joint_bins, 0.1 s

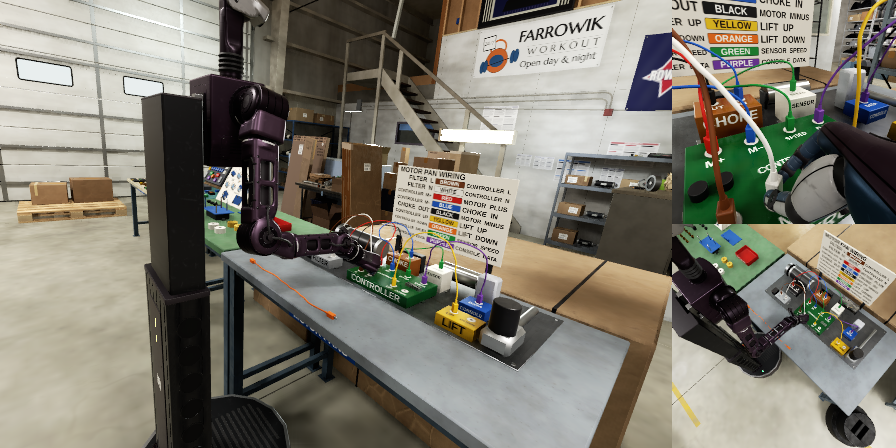R joints -13 13 0 99 -2 -30 69, 447 -222 63, 50 41 -76, 70 -71 8, 1, tips 14 30 104, 13 50 105, 6 38 53, -9 36 47, -18 35 43. Torso joints 882. Base. Camera -320 -919 463, 63 74 -24, 77 -63 8

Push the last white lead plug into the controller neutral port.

129 128 128 126 128 130 128 0 128 128 128 128 127 128 128 128 128 128 128 128 128 128 128 128 128 128 128
